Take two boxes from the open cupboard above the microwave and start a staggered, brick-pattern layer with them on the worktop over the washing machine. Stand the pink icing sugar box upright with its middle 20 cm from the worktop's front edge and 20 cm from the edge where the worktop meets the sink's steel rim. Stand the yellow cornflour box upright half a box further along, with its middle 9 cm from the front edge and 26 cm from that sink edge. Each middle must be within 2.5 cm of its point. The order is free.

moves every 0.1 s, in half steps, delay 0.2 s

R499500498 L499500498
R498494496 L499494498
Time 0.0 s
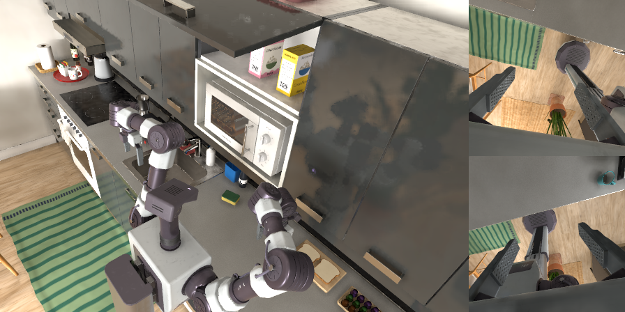C539 R555745425501600502566501425104e551681366 L414738530500600500567500425104e458671481

R498482496e501482502 L499482498e500482500
R496464497e501464502 L496464497e501464502
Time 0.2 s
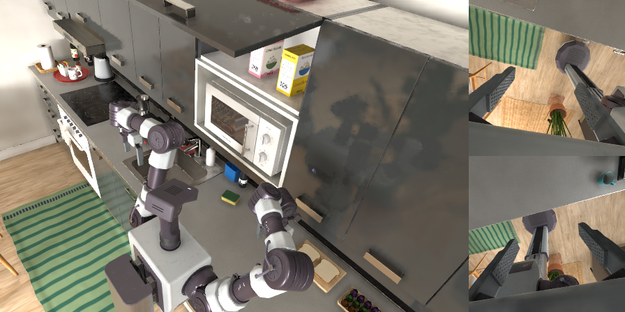C539 R555745425501600502566501425104e551681366 L414738530500600500567500425104e458671481

R497448499e499450503 L495448496e500450500
R499440498e493446504 L498440496e492448493
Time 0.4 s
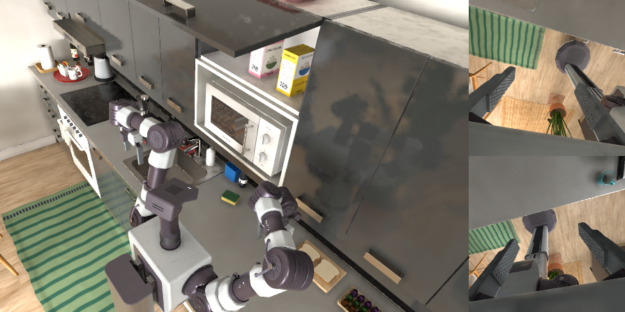C539 R555741425501600501566501425104e550678366 L414734530500600500567500425104e458668481

R499442498e493448504 L499442498e492450493
R498448496e499452503 L499450498e496452497
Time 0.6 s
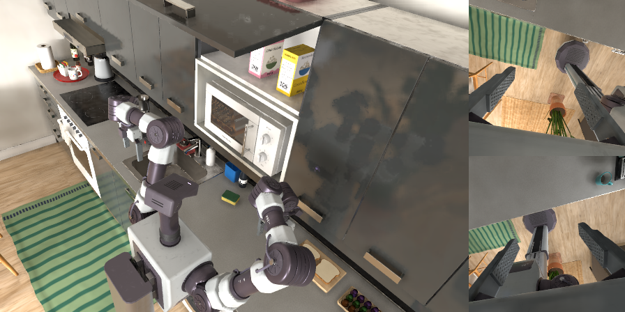C539 R555736425501600501566501425104e550673366 L414729530500600500567500425104e457663480

R498456496e503456501 L499456498e502456504
R499456498e503456501 L499456498e502456504
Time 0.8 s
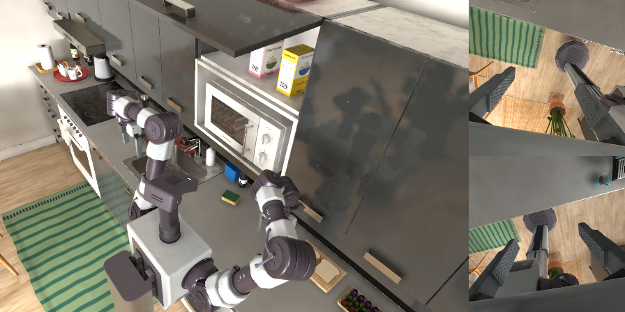C539 R555730425501600501566501425104e549668366 L414724530500600500567500425104e456658480

R499462498e507460501 L499462498e508458507
R499476498e511472499 L498476496e512468509
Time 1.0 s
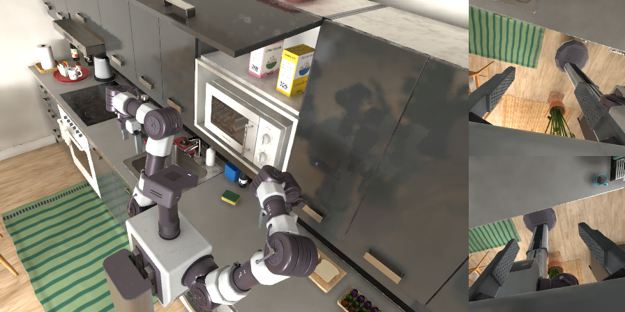C539 R555726425501600501566501425104e549663366 L414719530500600500567500425104e457654480

L498492496
hold
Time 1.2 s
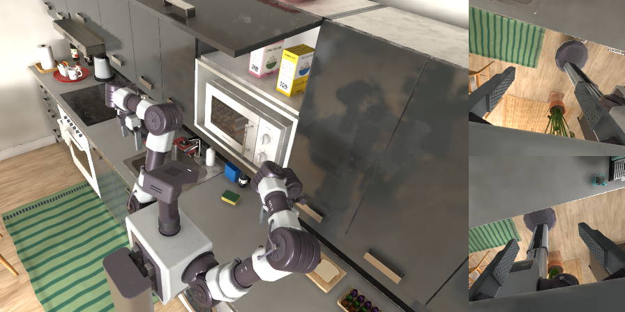C539 R555723425501600501566501425104e550660366 L414716530500600500566500425104e458650481

hold
R496498497
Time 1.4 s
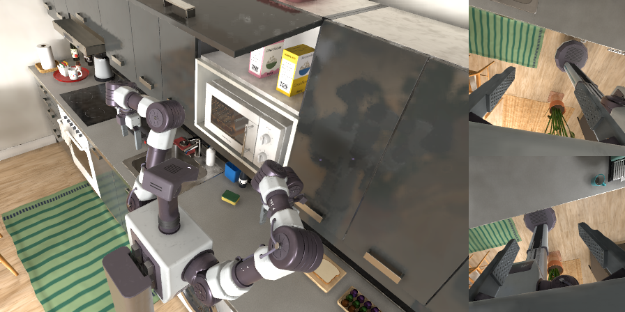C539 R555724425501600501566501425104e551660366 L414717530500600500567500425104e458650481

hold
L496496497499500503482
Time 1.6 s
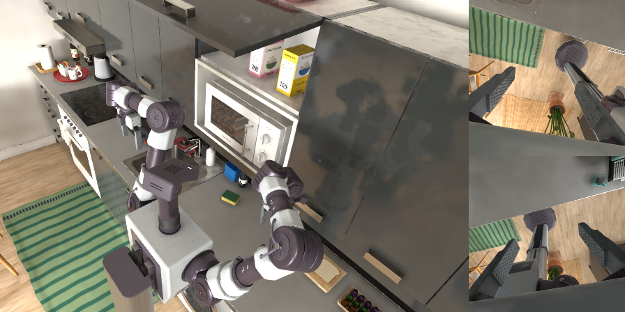C539 R555723425501600501566501425104e551660366 L414717530500600500567500425104e458650481

L495492496494498510500
L493488492487494523500
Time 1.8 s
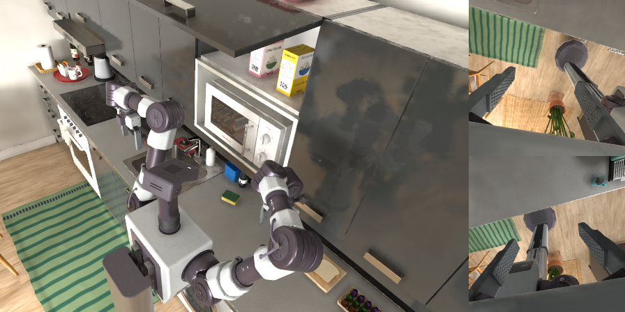C539 R555723425501600501566501425104e551660366 L414717530500600500567500425104e458650481

L492480486478490539500
L493470483470486553500
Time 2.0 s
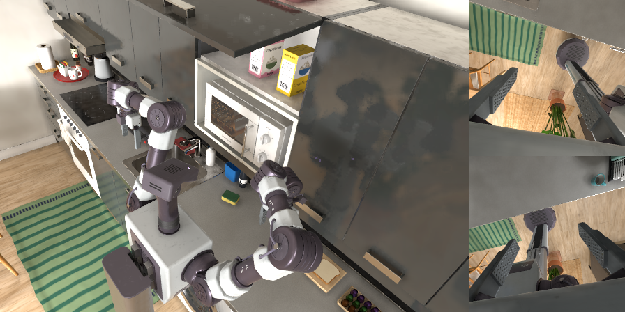C539 R554723425501600502566501425104e551660366 L413716530496600497567501426093e459651482

L496456480465482565500
L499442478461478571500
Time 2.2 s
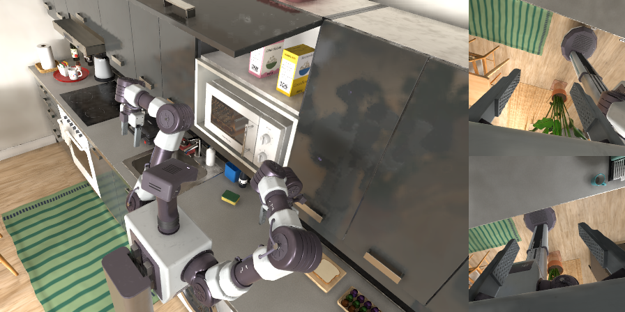C539 R554723425501600501566501425104e551660366 L412713528477596486570506429086e471656487

L508430473462476573500
L515420469464474572500
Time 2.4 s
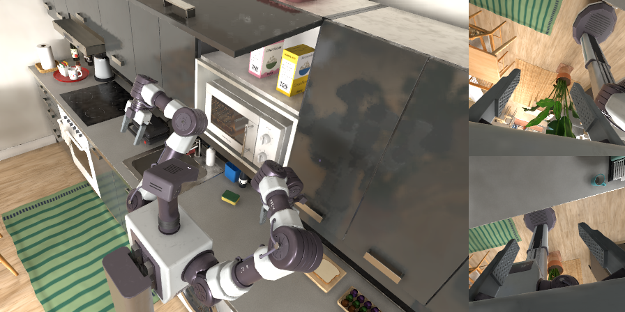C539 R555724425501600501566501425104e551660366 L412708526457586472573515433086e484665493

L523412467466472571500
L532406467469468572500
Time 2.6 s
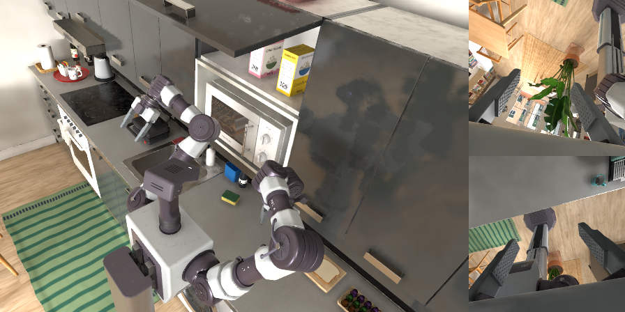C539 R555724425501600501566501425104e551660365 L414701523441570459573525437086e494677500

L543404470472466570500e526658602
L553402471475464571500e491658609
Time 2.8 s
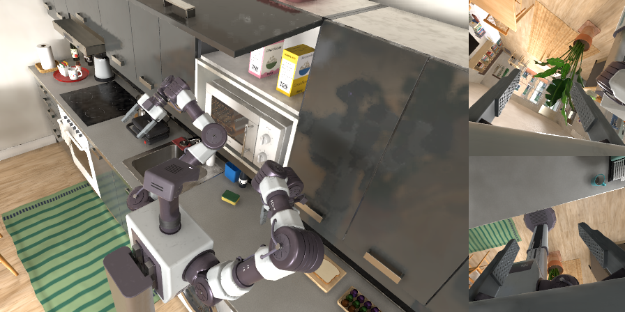C539 R555723425501600502566501425104e551660365 L417692520432550446572535441086e501692509

L561400474477464570500
L570400473478462569500
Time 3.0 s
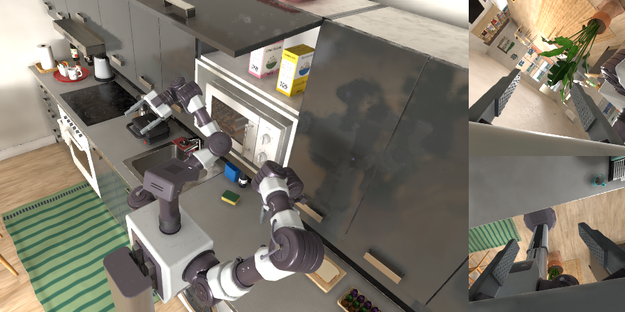C539 R555723425501600502566501425104e550660365 L422682518429529435569547446086e501707519

L580402475479460566500
L587406475481458565500
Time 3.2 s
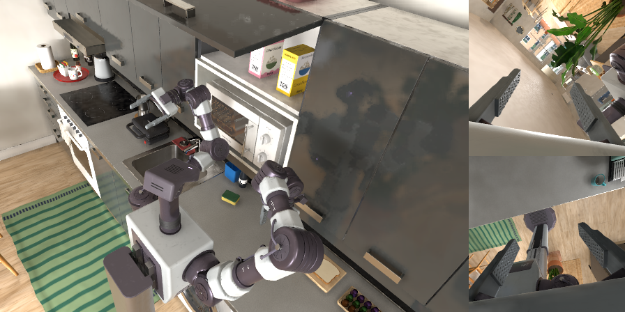C539 R555723425501600501566501425104e550660365 L429673516434508426563559450086e494720530

L595410478484458566500
L600412482484458566500
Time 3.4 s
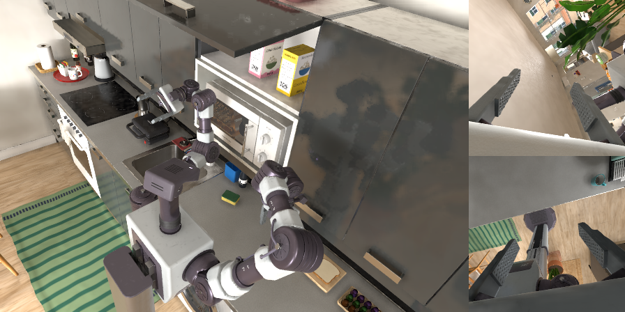C539 R555723425501600501566501425104e550660365 L435666514441494420558567453086e489725535

L608416489481458565500
L613420495478458564500
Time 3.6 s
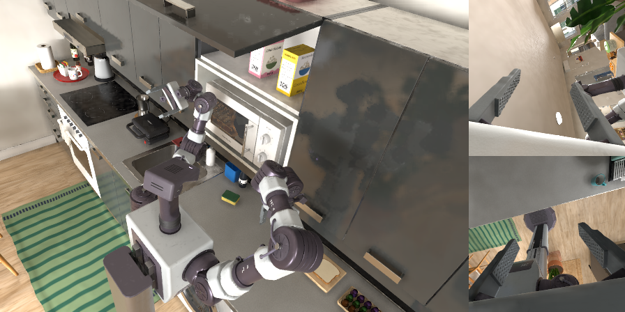C539 R555723425501600501566501425104e550660365 L447655512459475412545578457086e466732548

L620424498475460564500
L624428501473460563500
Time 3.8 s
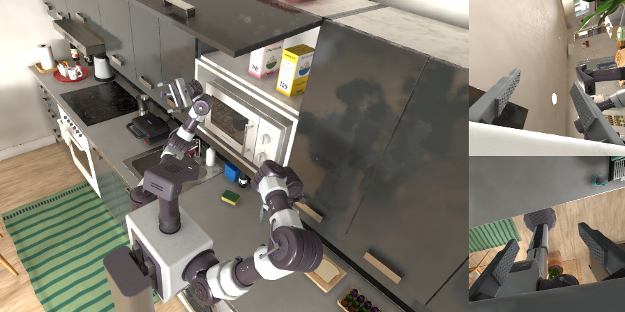C539 R554723425501600501566501425104e550660365 L458648512477463410533584457086e451731551

L626432506469458560500
L627434511466458559500
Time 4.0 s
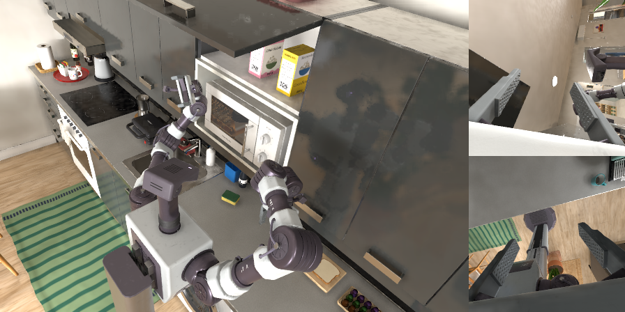C539 R554723426501600501566501425104e550660365 L470641512497453412521586453086e439728552

L627436511464456559500
L622442511460456556500
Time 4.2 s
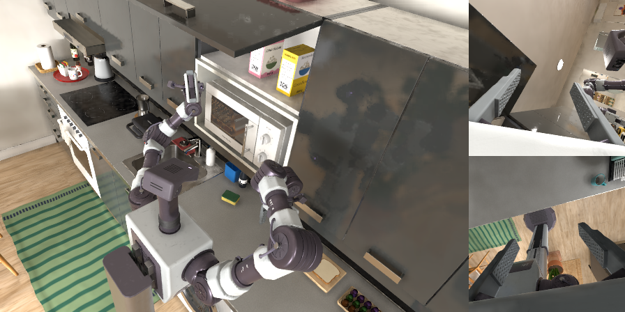C539 R555723426501600501566501425104e550660365 L482634513518445418511584446086e429723551

L617448514459454554500
L613454516456454553500
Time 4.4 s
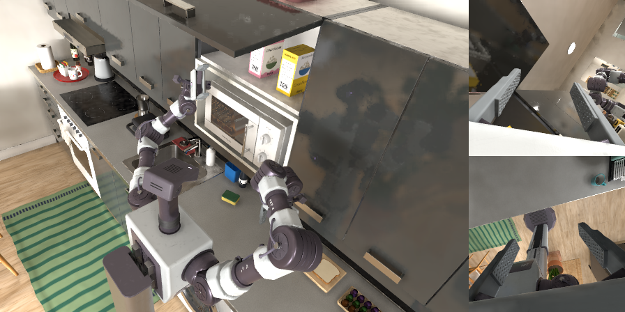C539 R555723426501600501566500425104e550660365 L494629515539441429504578437086e423719550

L612460517454452550500
L612468517453450548500e496422475
